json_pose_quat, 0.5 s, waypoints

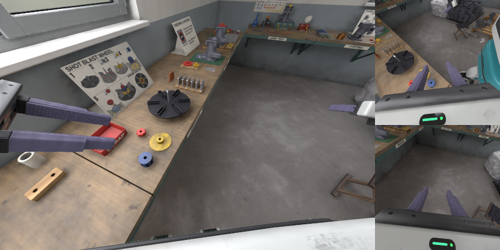R 471 -694 167, 73 -34 -59, -42 -91 0, 60. L 329 145 311, 28 -71 -64, -93 -37 1, 60. Base. Head -6 48. Camera 149 -8 513, 66 -7 -75, -10 -99 0
{"right": {"position": [0.471, -0.694, 0.167], "rotation": [0.100, 0.871, -0.193, 0.441], "gripper": 0.060}, "left": {"position": [0.329, 0.145, 0.311], "rotation": [0.240, 0.751, -0.507, 0.349], "gripper": 0.060}, "base": [0.000, 0.000, 0.000], "head": [-0.104, 0.846]}

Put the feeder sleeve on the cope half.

{"right": {"position": [0.471, -0.693, 0.168], "rotation": [0.100, 0.870, -0.193, 0.442]}, "left": {"position": [0.327, 0.146, 0.312], "rotation": [0.239, 0.751, -0.507, 0.350]}, "base": [0.000, 0.000, 0.086]}
